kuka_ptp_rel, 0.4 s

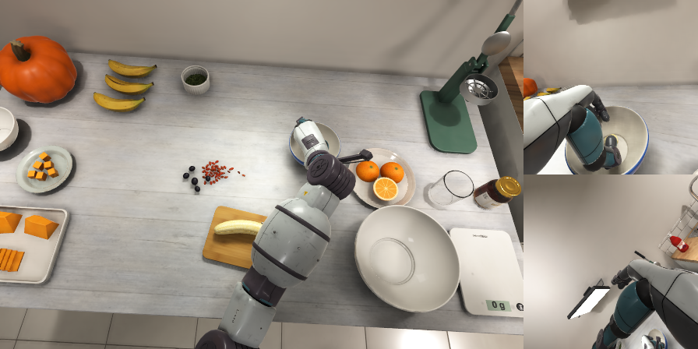R joints 103 40 -39 138 -146 84 -37, 628 -24 631, 53 85 -6, 85 -53 -3, 119, tips 21 -14 152, 30 130 154, 6 130 155. L joints 69 24 -36 85 2 -67 74, 957 192 44, 39 -18 -90, -79 -57 -23, 19, tips 24 -31 133, 25 -86 135, 8 -54 93. Torso joints 428. Camera 482 352 818, 42 -2 -91, 5 -100 4

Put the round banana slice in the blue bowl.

R: PTP_REL {A1 -0.07, A2 0.07, A3 0.04, A4 0.01, A5 0.01, A6 -0.07, A7 -0.01}
L: PTP_REL {A1 -0.05, A2 2.29, A3 5.48, A4 6.44, A5 8.74, A6 0.32, A7 0.71}
L: GRIP(18.6)
